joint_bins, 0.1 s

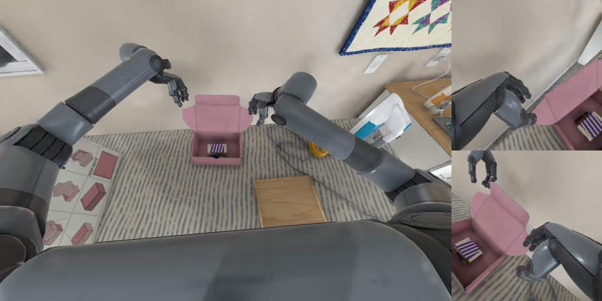R joints 21 53 -33 124 38 -70 46, 542 -157 1112, -6 14 -99, 98 19 -3, 45, tips 17 18 124, 26 79 125, 6 79 125, -15 77 121. L joints 54 44 -48 79 75 -67 29, 665 135 1105, -35 -25 -90, -92 27 29, 34, tips 17 -22 124, 26 -72 125, 6 -72 125, -15 -72 121. Torso joints 853. Base. Head -5 59. Camera 117 -6 1591, 51 -4 -86, -8 -100 0

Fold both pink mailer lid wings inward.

132 125 130 121 135 126 129 99 128 128 128 128 130 128 128 129 128 128 125 128 128 128 128 128 128 128 128 91 128 128 128 128 128 128 128 128 128 128 128 128 128 128 128 128 128 128
